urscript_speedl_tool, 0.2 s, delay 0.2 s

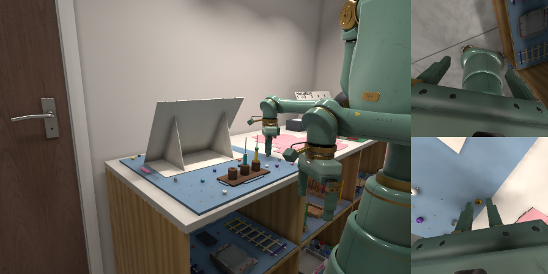R 285 309 1046, 1 100 0, 9 0 100, 26. L 272 294 546, 0 100 0, -10 0 100, 110. Base. Camera 1142, 0 23 97, 100 0 0

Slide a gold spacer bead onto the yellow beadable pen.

speedl(in_tool([0.000, 0.001, 0.005, 0.00, 0.00, 0.00]), a=5) # right
rq_move(194) # right
speedl(in_tool([0.000, 0.000, 0.000, 0.00, 0.00, 0.00]), a=5) # left
rq_move(0) # left
set_base([0.000, 0.000, 0.00])
